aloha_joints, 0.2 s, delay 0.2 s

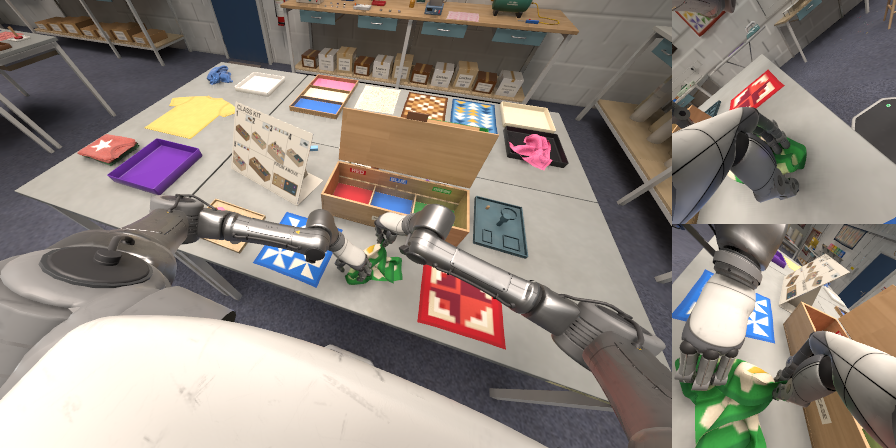R joints 41 33 -67 110 37 -56 21, 541 12 98, 0 0 -100, 51 86 0, 0, tips 17 40 136, 25 54 136, 7 54 137, -12 51 131. L joints 34 47 -74 116 57 -43 -20, 428 83 22, 0 0 -100, 1 100 0, 46, tips 13 -19 134, 25 -82 135, 7 -82 136, -11 -82 131. Torso joints 855. Base. Head 20 54. Camera 124 26 743, 54 20 -82, 34 -94 0
[0.596, 0.824, -1.292, 2.031, 0.998, -0.759, -0.350, 0.45, 0.013, -0.019, 0.134, 0.025, -0.082, 0.135, 0.007, -0.082, 0.136, -0.011, -0.082, 0.131, 0.709, 0.573, -1.172, 1.913, 0.640, -0.981, 0.373, 0.00, 0.017, 0.040, 0.136, 0.025, 0.054, 0.136, 0.007, 0.054, 0.137, -0.012, 0.051, 0.131, 0.855, 0.000, 0.000, 0.000, 0.351, 0.951]

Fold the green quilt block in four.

[0.589, 0.816, -1.296, 2.014, 0.992, -0.750, -0.357, 0.42, 0.014, -0.022, 0.134, 0.025, -0.081, 0.136, 0.006, -0.081, 0.135, -0.011, -0.081, 0.131, 0.709, 0.573, -1.172, 1.912, 0.641, -0.980, 0.372, 0.00, 0.020, 0.064, 0.128, 0.022, 0.043, 0.132, 0.006, 0.046, 0.133, -0.012, 0.052, 0.131, 0.855, 0.000, 0.000, 0.000, 0.351, 0.951]
